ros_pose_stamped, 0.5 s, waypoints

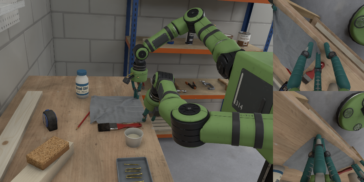R 359 -508 12, 0 0 -100, -97 26 0, 5. L 343 -297 22, 7 -43 -90, -89 38 -25, 34. Camera 558 530 538, -17 -89 -43, -99 15 7
right_pose: {position: {x: 0.3588, y: -0.5080, z: 0.0124}, orientation: {x: 0.610, y: -0.793, z: 0.002, w: 0.001}}
right_gripper: {position: 0.0045}
left_pose: {position: {x: 0.3435, y: -0.2970, z: 0.0216}, orientation: {x: 0.515, y: -0.827, z: 0.206, w: 0.088}}
left_gripper: {position: 0.0337}

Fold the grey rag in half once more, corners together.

right_pose: {position: {x: 0.3589, y: -0.5087, z: 0.0105}, orientation: {x: 0.610, y: -0.793, z: 0.002, w: 0.001}}
right_gripper: {position: 0.0012}
left_pose: {position: {x: 0.3449, y: -0.2974, z: 0.0177}, orientation: {x: 0.519, y: -0.824, z: 0.205, w: 0.092}}
